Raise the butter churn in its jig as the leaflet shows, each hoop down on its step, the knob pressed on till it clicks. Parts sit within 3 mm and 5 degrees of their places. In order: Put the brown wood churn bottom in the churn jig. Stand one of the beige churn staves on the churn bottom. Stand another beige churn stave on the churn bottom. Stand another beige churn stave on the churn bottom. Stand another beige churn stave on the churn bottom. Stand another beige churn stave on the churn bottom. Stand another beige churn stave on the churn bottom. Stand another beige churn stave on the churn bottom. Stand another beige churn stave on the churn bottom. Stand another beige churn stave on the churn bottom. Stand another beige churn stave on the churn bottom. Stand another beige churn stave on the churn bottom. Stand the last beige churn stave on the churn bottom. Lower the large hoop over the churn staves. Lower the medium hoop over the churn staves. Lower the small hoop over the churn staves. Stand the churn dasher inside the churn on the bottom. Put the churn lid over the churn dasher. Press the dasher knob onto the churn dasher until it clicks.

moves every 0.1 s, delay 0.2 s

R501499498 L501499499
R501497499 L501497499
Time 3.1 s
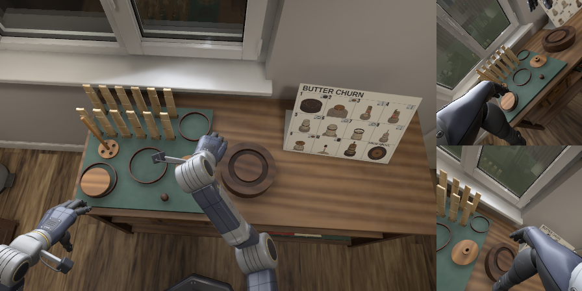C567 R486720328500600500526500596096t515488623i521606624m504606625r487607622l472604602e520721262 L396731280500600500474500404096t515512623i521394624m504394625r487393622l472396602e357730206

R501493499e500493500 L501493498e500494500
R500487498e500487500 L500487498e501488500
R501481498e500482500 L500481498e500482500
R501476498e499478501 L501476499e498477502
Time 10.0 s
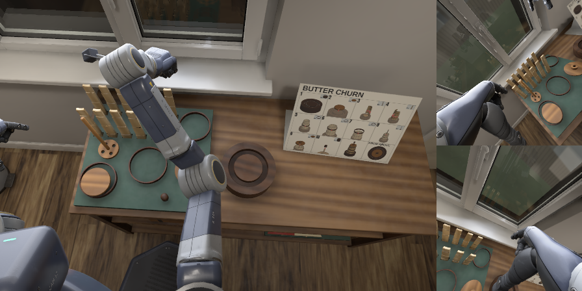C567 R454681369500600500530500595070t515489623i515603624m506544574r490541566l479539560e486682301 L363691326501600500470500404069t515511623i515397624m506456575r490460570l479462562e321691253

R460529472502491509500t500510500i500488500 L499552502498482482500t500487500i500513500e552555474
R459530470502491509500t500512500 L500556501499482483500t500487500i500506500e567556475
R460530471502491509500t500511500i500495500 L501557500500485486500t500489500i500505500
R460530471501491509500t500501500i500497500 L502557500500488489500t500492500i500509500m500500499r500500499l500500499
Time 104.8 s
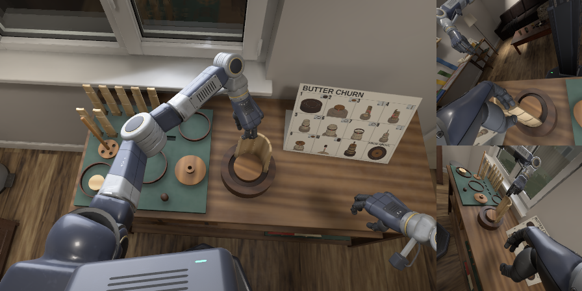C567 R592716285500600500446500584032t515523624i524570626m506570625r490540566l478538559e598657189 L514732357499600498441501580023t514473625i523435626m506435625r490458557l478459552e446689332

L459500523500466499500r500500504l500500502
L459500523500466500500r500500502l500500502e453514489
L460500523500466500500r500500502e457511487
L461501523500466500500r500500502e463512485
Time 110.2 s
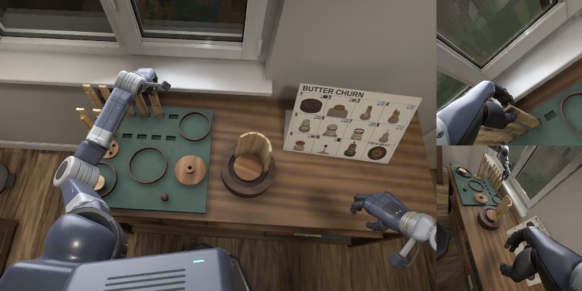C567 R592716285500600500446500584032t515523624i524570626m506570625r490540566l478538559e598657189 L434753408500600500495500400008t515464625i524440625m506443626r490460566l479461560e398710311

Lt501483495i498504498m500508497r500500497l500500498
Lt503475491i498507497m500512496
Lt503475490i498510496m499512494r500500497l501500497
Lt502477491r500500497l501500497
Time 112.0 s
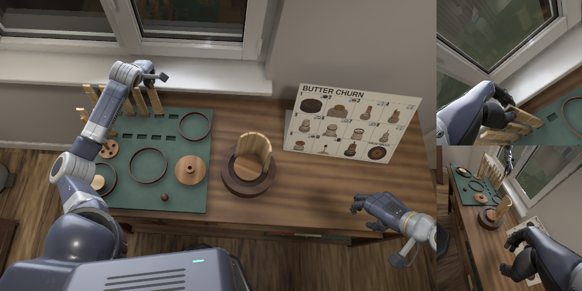C567 R592716285500600500446500584032t515523624i524570626m506570625r490540566l478538559e598657189 L434739407500600500494500400005t515462624i523441625m506443626r490459557l478459551e396706313

L537492465500531500500e497504494
L539498464500532500500e499505496
L540501464499533500500
L540501464499533500500
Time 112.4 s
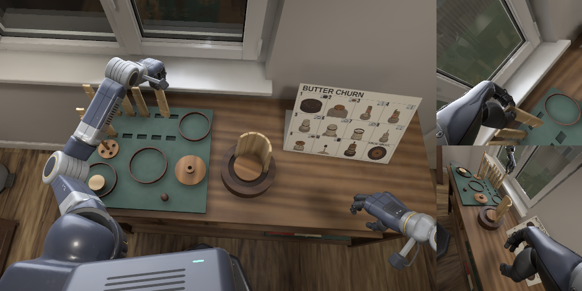C567 R592715285500600500446500584032t515523624i524570626m506570625r490540566l478538559e598657189 L446729396499600500460500408005t515462624i523441625m506443626r490458556l478459551e393704312

L540501464500533499500
L540501464500532499500
L540501464499532499500e511498509
L540501464499533500500e513495512
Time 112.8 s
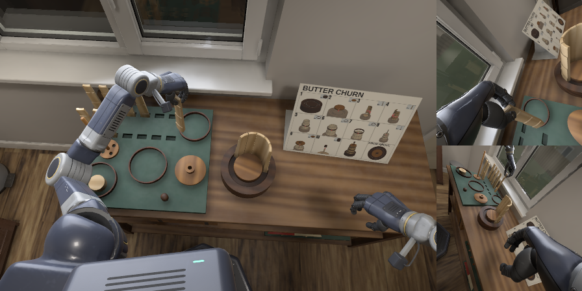C567 R592716285500600500446500584032t515523624i524570626m506570625r490540566l478538559e598657189 L464730381499600501422500438005t515462624i523441625m506443626r490458556l478459551e395706312

L539501464500533500500e517496514
L539501464499532500500e521497515
L539501465499532500500e525496516
L539500466500531499500e528494517
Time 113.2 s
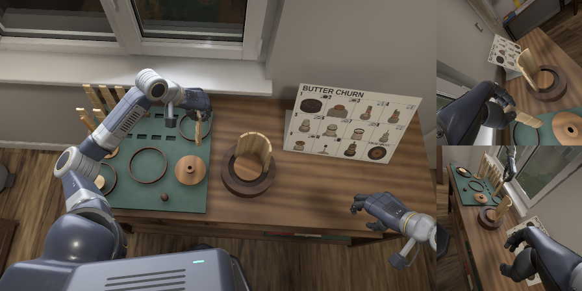C567 R592716285500600500446500584032t515523624i524570626m506570625r490540566l478538559e598657189 L481730366499600501402500483005t515462624i523441625m506443626r490458556l478459551e401705316

L539501471500528499500e532492517
L538502478499523500500e535492516
L532504490499514500500e531493513
L523505501e522495508
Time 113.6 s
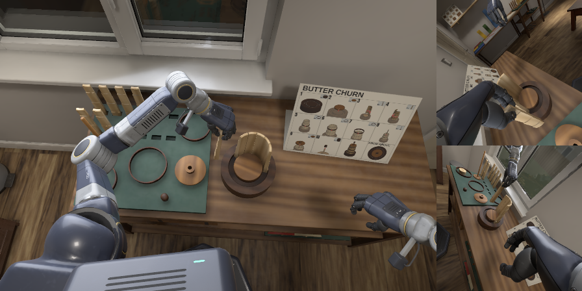C567 R592716285500600500446500584032t515523624i524570626m506570625r490540566l478538559e598657189 L499731352500600501404500529005t515462624i523441625m506443626r490458556l478459551e413703324

L511503503
hold
Lt501478491m499512494r500499499
hold
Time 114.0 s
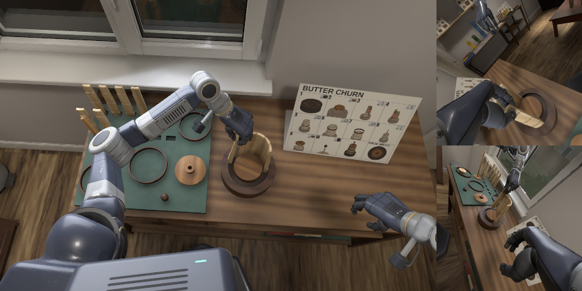C567 R592716285500600500446500584032t515523624i524570626m506570625r490540566l478538559e598657189 L510733350499600500409500541005t515462624i523441625m506443626r490458556l478459551e423700328

L499499500
hold
hold
hold
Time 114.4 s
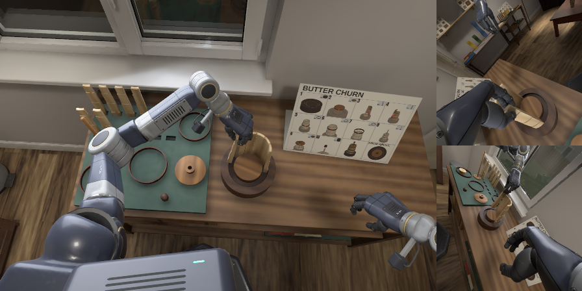C567 R592716285500600500446500584032t515523624i524570626m506570625r490540566l478538559e598657189 L510733350500600500408500540005t515462624i523441625m505443626r490457556l478459551e423701327

hold
hold
L498499499
L497500499
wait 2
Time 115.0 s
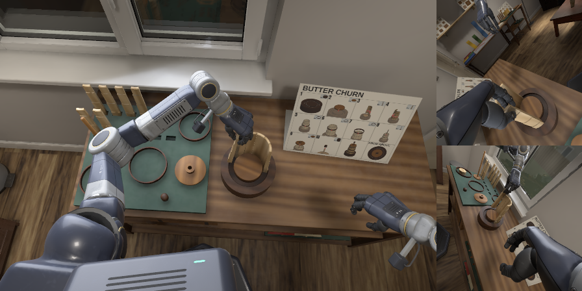C567 R592716285500600500446500584032t515523624i524570626m506570625r490540566l478538559e598657189 L510733350500600500408500540005t515462624i523441625m505443626r490457556l478459551e423701328

hold
L499503497501501499500
L499507495502502498500
L499509495502502498500
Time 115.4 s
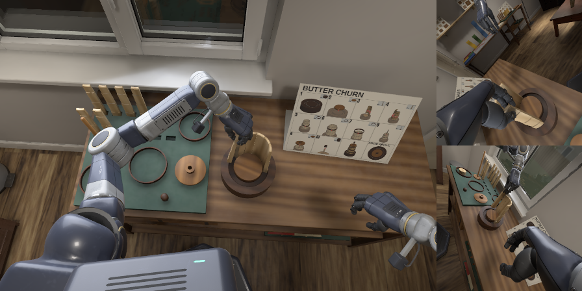C567 R592716285500600500446500584032t515523624i524570626m506570625r490540566l478538559e598657189 L510733350500600500408500540005t515462624i523441625m505443626r490457556l478459551e422701327

L499509497501502498500
L500509499500503498500
L501508500500504499500
L501506502500506499500
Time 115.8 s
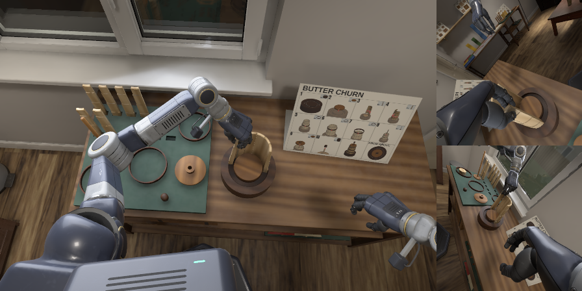C567 R592716285500600500446500584032t515523624i524570626m506570625r490540566l478538559e598657189 L510737349503600502410502543005t515462624i523441625m505443626r490457556l478459551e421704326

L499505503500507499500
L499504504500508500500
L499504503500508500500
L499505501
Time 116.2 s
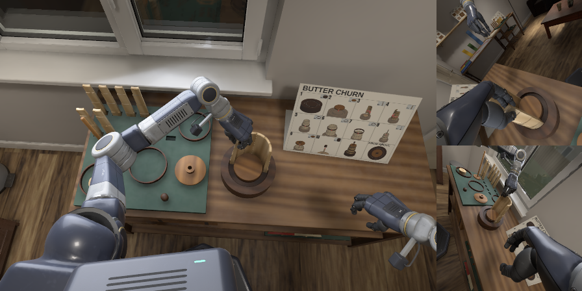C567 R592716285500600500446500584032t515523624i524570626m506570625r490540566l478538559e598657189 L510740350504600501414503551005t515462624i523441625m505443626r490457556l478459551e423704326

L498505500
L498503499t500479492
hold
hold
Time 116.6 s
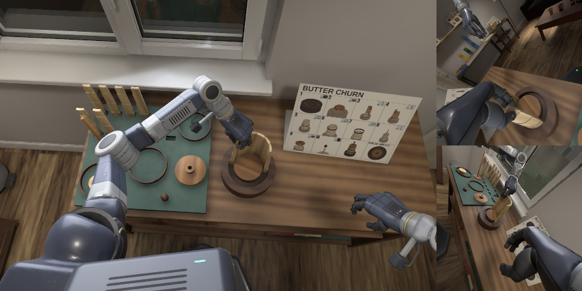C567 R592716285500600500446500584032t515523624i524570626m506570625r490540566l478538559e598657189 L510742351504600501417503556005t515462624i523441625m505443626r490457556l478459551e426704326

hold
Lt500489496i499505498m500506497
Lt501500500i500500501m500501500
L498500500t500502500i500498500m500498500
L498499500t500503500i500497500m500497500
L498490500t500503500i500496500m500496500
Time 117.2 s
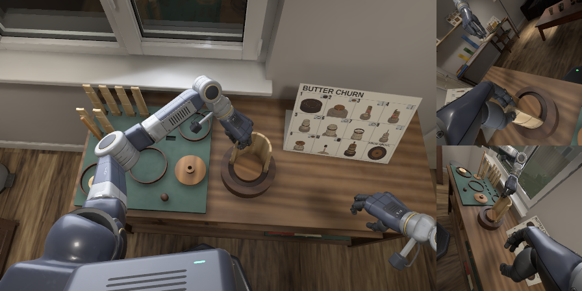C567 R592716285500600500446500584032t515523624i524570626m506570625r490540566l478538559e598657189 L510742351504600501417503556007t515464625i523440626m506443626r490457556l478459551e426704326

L498478500500499500500t500508500i500492500m500492500r500501502l500501501e499488506
L494471502500496500500t500511500i500490500m500489500r500502506l501503503
L486471506500492500500i500494500r500501504l500502505
L471482516500482500500r500501503
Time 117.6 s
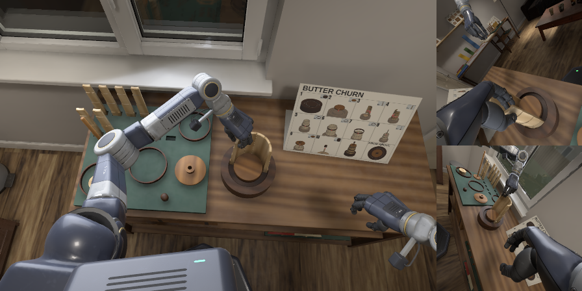C567 R592716285500600500446500584032t515523624i524570626m506570625r490540566l478538559e598657189 L510738351504600501417503556015t515467625i523436626m506438626r490458556l478459551e425702327

L456493526500472501500r500501505l500500502
L449499530499468501500r500501505l500499503e459508483
L449501530499467500500m501500500e462506482
L449502530500467500500r500500502l500499503
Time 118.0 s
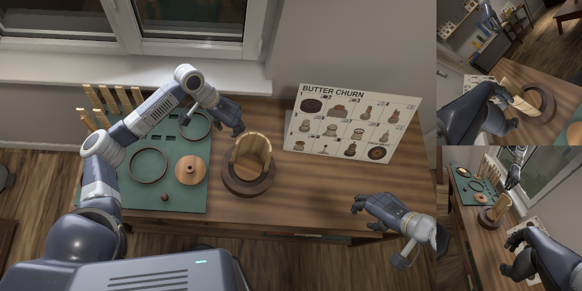C567 R592716285500600500446500584032t515523624i524570626m506570625r490540566l478538559e598657189 L499730358503600502405502532031t515476625i523430626m506430626r490460561l478461556e415701325

L449502530500468501500
L450502530500468501500l501501502
L449503531500467500500l501501501e480504483
L448504531500467500500e482501485
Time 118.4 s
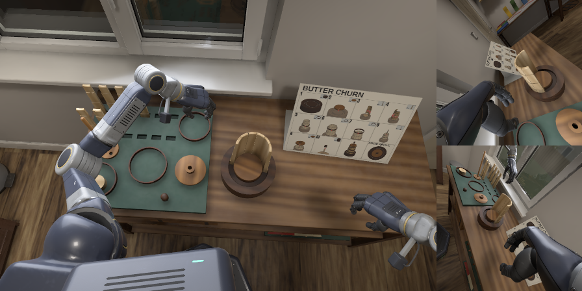C567 R592715285500600500446500584032t515523624i524570626m506570625r490540566l478538559e598657189 L477731372501600502402502483032t515477625i523430626m506430626r490460566l478460559e400705316

L448504530499467501500e486500488
L449504530499467501500e490500492
L450504530500467500500e492499494
L450504531500468500500
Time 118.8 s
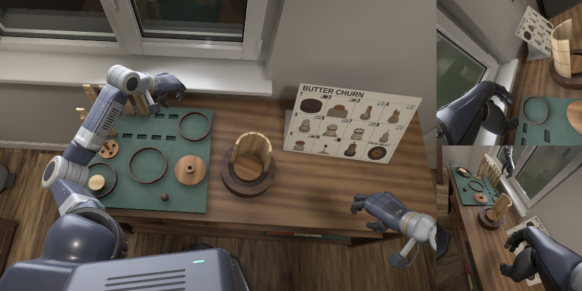C567 R592715285500600500446500584032t515523624i524570626m506570625r490540566l478538559e598657189 L454732385500600501422501437032t515477625i523430626m507430626r490460566l479461560e392706309

L451503531500468501500
L452504529500468501500
L457505527500471500500
L469509519500480500500
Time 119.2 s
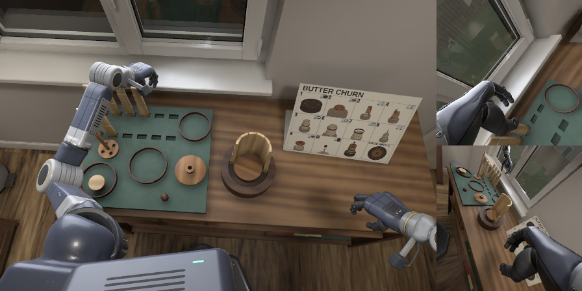C567 R592715285500600500446500584032t515523624i524570626m506570625r490540566l478538559e598657189 L432734399500600500461500408032t515477625i523430626m507430626r490460566l479461560e390705308

L483512510501488501500e502499503
L493508503
hold
L500500498500500500500
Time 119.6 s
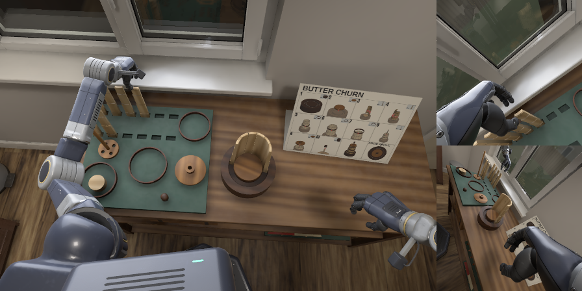C567 R592716285500600500446500584032t515523624i524570626m506570625r490540566l478538559e598657189 L418738408500600500493500400032t515477625i523430626m507430626r490460566l479461560e390704310

hold
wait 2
L500499499
hold
hold
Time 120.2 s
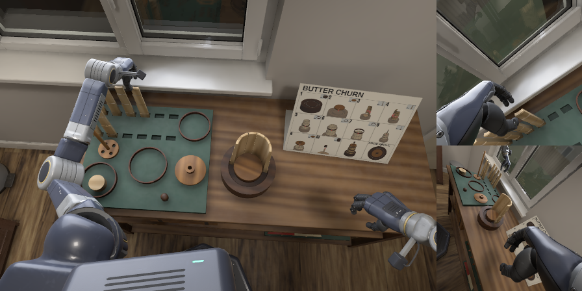C567 R592716285500600500446500584032t515523624i524570626m506570625r490540566l478538559e598657189 L418739408500600500494500400032t515477625i523430626m507430626r490460566l479461560e390704310

hold
L500499499
L501499499
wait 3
L500508500
L501518501
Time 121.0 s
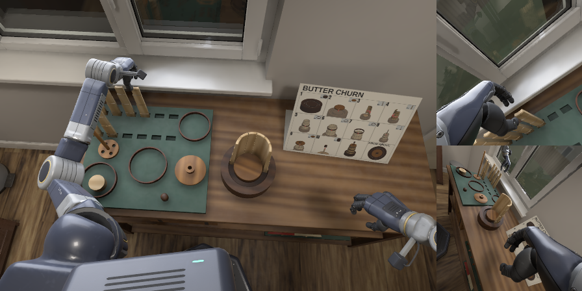C567 R592716285500600500446500584032t515523624i524570626m506570625r490540566l478538559e598657189 L418739408500600500494500400032t515477625i523430626m507430626r490460566l479461560e390704310

L501523501500499500500
L501523501
L500521500
L499517499
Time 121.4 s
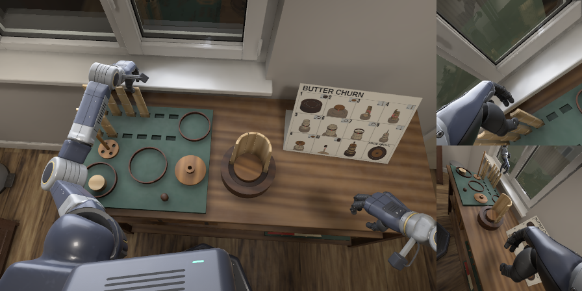C567 R592715285500600500446500584032t515523624i524570626m506570625r490540566l478538559e598657189 L419745409500600500494500400032t515477625i523430626m507430626r490460566l479461560e392707309

L499509499
L500502499
hold
hold
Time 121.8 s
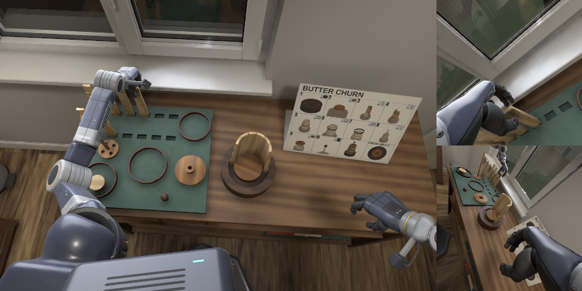C567 R592716285500600500446500584032t515523624i524570626m506570625r490540566l478538559e598657189 L419753409500600500495500400032t515477625i523430626m507430626r490460566l479461560e394709308

Lt500494500i500506500m500506500
hold
Lt500494500i500506500m500507500
Lt500495499i500506499m500507499
Lt500495500i500506500m500507500
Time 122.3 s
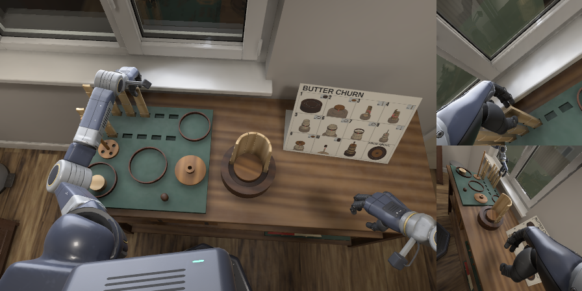C567 R592716285500600500446500584032t515523624i524570626m506570625r490540566l478538559e598657189 L419753409500600500495500400022t515472625i523435626m507435626r490460566l479461560e394709308

Lt500495500i500506500m500506500
Li500505500m500506500
Lt500495500i500506500m500506500
Lt500499500i500506500m500506500
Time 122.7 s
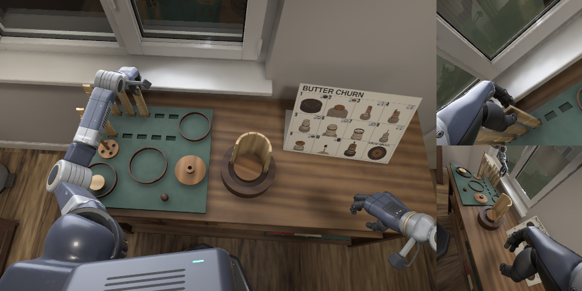C567 R592716285500600500446500584032t515523624i524570626m506570625r490540566l478538559e598657189 L419753409500600500495500400010t515466625i524442626m507442626r490460566l479461560e394709308

Lt501493498i500503499m499503498
Lt502484494i498505497m499506496r500499498l500500498
Lt503475490i498508495m499508494r500500497
Lt502476490i498510495m499510494l501500497
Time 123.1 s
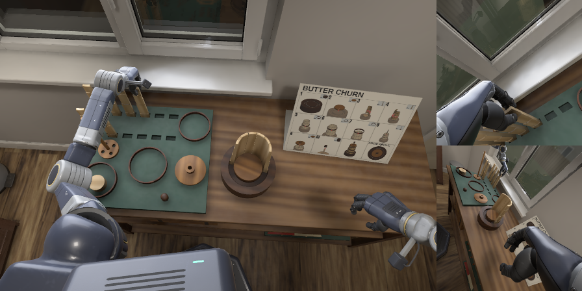C567 R592716285500600500446500584032t515523624i524570626m506570625r490540566l478538559e598657189 L419753409500600500495500400007t515467625i524445626m506445626r490460566l479461560e394709308

Lt502477491i498512495m499511494r500500497
Lm499512494r500500497l501499497
hold
Lr500500497l500500498
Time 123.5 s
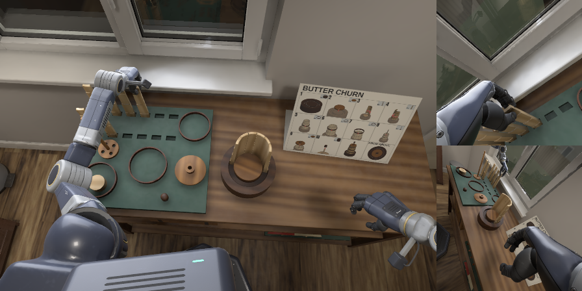C567 R592716285500600500446500584032t515523624i524570626m506570625r490540566l478538559e598657189 L419753409500600500495500400005t515464624i524444625m506445625r491460562l479461557e394709308

Ll500500498
Lr500500497l500500498
hold
Lr499499498l500499498
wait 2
L499491499r500498499l500499499
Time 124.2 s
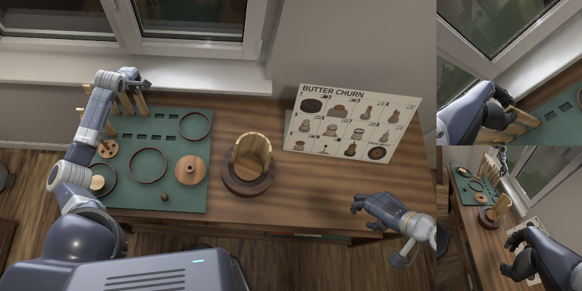C567 R592716285500600500446500584032t515523624i524570626m506570625r490540566l478538559e598657189 L419753409500600500495500400005t515464624i524444625m506445625r490460557l479460552e394709308

L499483499
L500475499e494489505
L500469497e492486505
L503460494500499500500
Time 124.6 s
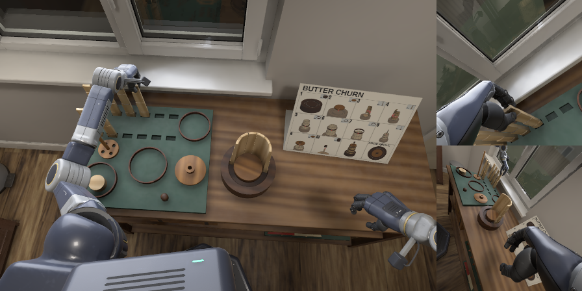C567 R592716285500600500446500584032t515523624i524570626m506570625r490540566l478538559e598657189 L419747409500600500495500400005t515464624i524444625m506445625r490458556l478458551e392707309

L509457489500498500500
L523467478500494500500
L536483467499490500500
L544494461499489500500e507509499
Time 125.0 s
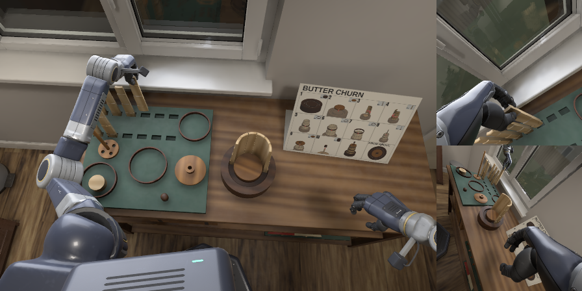C567 R592715285500600500446500584032t515523624i524570626m506570625r490540566l478538559e598657189 L422732406499600501498501400005t515464624i524444625m506445625r490458556l478458551e390703310

L546498459500488500500e511509502
L547500459499488500500e517510506
L547501459499488500500e522509510
L547501460499488500500e527507513
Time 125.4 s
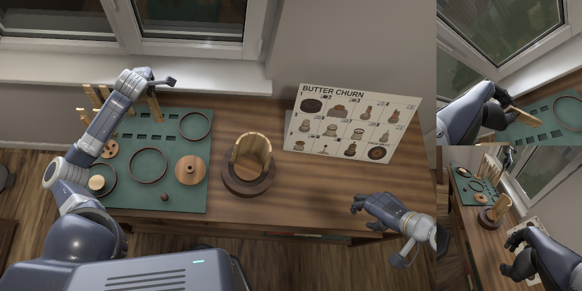C567 R592716285500600500446500584032t515523624i524570626m506570625r490540566l478538559e598657189 L443729387500600500517501401005t515464624i524444625m506445625r490458556l478458551e395708310

L547500460499487500500e531505515
L548501459499487500500e536504517
L547501460500488500500e540504516
L541501464499490500500e534493519
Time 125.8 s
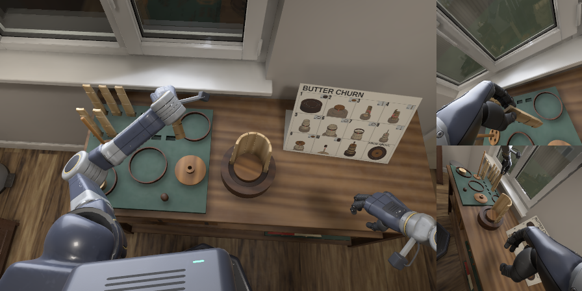C567 R592715285500600500446500584032t515523624i524570626m506570625r490540566l478538559e598657189 L461729372500600500533500406005t515464624i524444625m506445625r490458556l478458551e403710314

L535500469499492500500e518463531
L532500471499492500500e514439539
L535500468499490500500e528430538
L541500464499488500500e549436529
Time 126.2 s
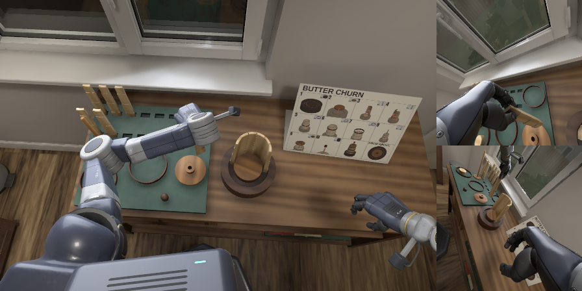C567 R592716285500600500446500584032t515523624i524570626m506570625r490540566l478538559e598657189 L480729356500600500548501412005t515464624i524444625m506445625r490458556l478458551e417697328

L545499461499487500500e561447517
L548499461499487500500e567459505
L551499466499487500500e568471495
L554500472499488500500e568480486
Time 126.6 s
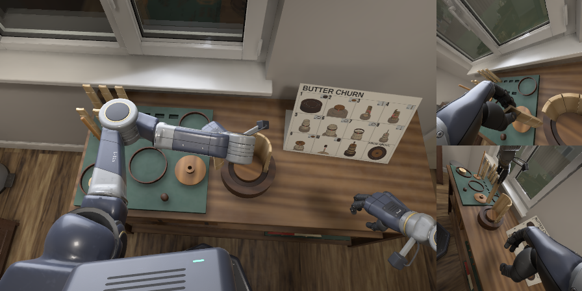C567 R592716285500600500446500584032t515523624i524570626m506570625r490540566l478538559e598657189 L497729342499600500561501421005t515464624i524444625m506445625r490458556l478458551e435678336

L555502479499488500500e567481478
Re501500502 L555503485500488499500e564477471
L551504492500489499500e558480466
L544504499500490499500e546492466
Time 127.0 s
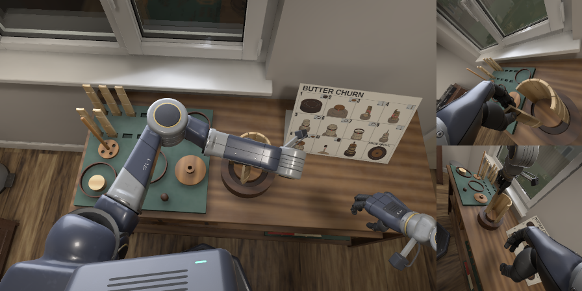C567 R592715285500600500446500584032t515523624i524570626m506570625r490540566l478538559e598657189 L521730331498600500575501434005t515464624i524444625m506445625r490458556l478458551e465668330

L524504510e526499479
L504504518500498499500e505503495
L496502515
hold
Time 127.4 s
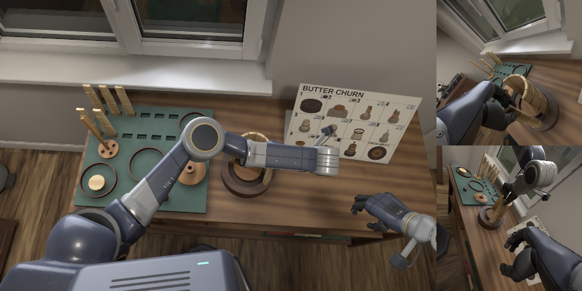C567 R592716285500600500446500584032t515523624i524570626m506570625r490540566l478538559e598657189 L537733333499600500582501443005t515464624i524444625m506445625r490458556l478458551e484663317

hold
hold
hold
hold
